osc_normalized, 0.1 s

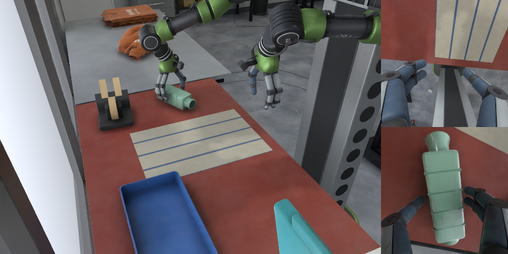R 446 -283 35, 1 29 -96, 91 40 13, 76, tips 0 -47 146, 12 46 147, -12 46 147. L 290 88 176, 0 2 -100, -1 -100 -2, 70, tips 0 44 145, 12 -43 146, -12 -43 146. Base. Camera 752 764 635, -27 -77 -57, -93 36 -4

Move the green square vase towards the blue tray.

[0.001, -0.001, -0.005, 0.000, 0.000, 0.000, -0.06, 0.000, 0.006, 0.000, 0.000, -0.006, 0.000, 0.000, -0.006, 0.000, 0.000, 0.000, 0.000, 0.000, 0.000, 0.000, -0.11, 0.000, 0.000, 0.000, 0.000, 0.000, 0.000, 0.000, 0.000, 0.000, 0.000, 0.000, 0.000]
